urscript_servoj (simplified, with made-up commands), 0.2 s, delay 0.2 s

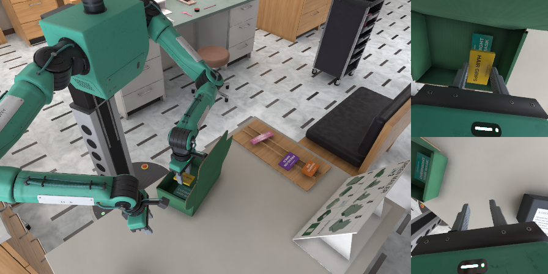R joints 61 75 -77 108 84 -68 -2, 514 -419 172, 9 17 -98, 56 -83 -10, 40. L joints 58 -4 -82 80 56 -94 78, 489 -161 111, 0 1 -100, -4 -100 -1, 44. Torso joints 769. Base. Camera 893 -757 1014, -33 64 -69, 88 47 1
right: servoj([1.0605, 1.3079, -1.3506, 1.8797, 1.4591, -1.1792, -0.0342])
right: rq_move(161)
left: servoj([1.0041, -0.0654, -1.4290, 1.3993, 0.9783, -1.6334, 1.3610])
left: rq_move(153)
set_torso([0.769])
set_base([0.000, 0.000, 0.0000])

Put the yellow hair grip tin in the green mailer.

right: servoj([1.0601, 1.3078, -1.3505, 1.8783, 1.4605, -1.1785, -0.0368])
left: servoj([0.9861, -0.0685, -1.4378, 1.3707, 0.9610, -1.6046, 1.3506])
left: rq_move(176)
set_base([0.000, 0.000, -0.0004])
